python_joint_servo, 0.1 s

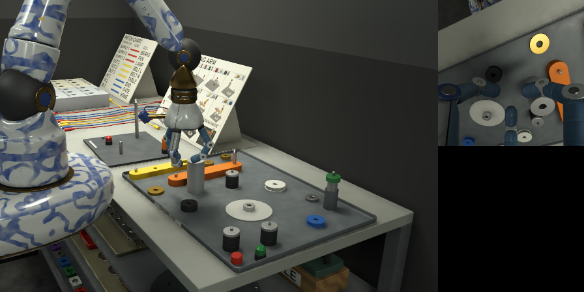R joints -36 20 -44 132 24 36 -69, 389 -22 105, 0 1 -100, 74 67 0, 33, tips 0 -25 132, 21 12 132, -21 12 132. Torso joints 589. Base. Camera -49 -956 499, 47 82 -32, 87 -49 3
arm.servo_j([-0.621, 0.341, -0.770, 2.299, 0.413, 0.635, -1.196])
arm.gripper.move(0.033)
arm.move_thumb(0.000, -0.025, 0.132)
arm.move_index(0.021, 0.012, 0.132)
arm.move_middle(-0.021, 0.012, 0.132)
torso.move(0.589)
base.move(0.000, 0.000, 0.000)

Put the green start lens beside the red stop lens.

arm.servo_j([-0.437, 0.380, -0.767, 2.245, 0.427, 0.661, -1.331])
arm.move_thumb(0.000, -0.024, 0.132)
arm.move_index(0.021, 0.011, 0.132)
arm.move_middle(-0.021, 0.012, 0.133)
